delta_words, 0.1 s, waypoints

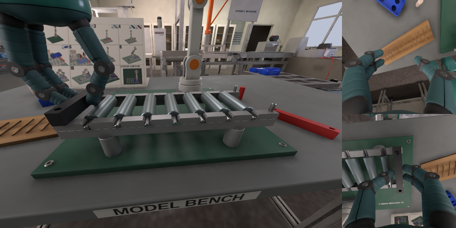R -139 62 164, -3 100 -1, -100 -3 -8, 16, tips 0 -18 145, 12 15 146, -12 16 146. L -387 -44 202, -1 100 -1, 97 1 -25, 66, tips 0 43 145, 12 -41 147, -12 -41 147. Base. Head 3 30. Camera 138, 0 50 87, 100 0 0

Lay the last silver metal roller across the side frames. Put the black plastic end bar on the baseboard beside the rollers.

R right 5 up 18 away 1 tipleft 1 open 9t500496500i500505500m500504500 L left 2 down 16 away 48 ccw 16 tipleft 1 open 1t500501500i500499500m500499500 B500500500 E500499
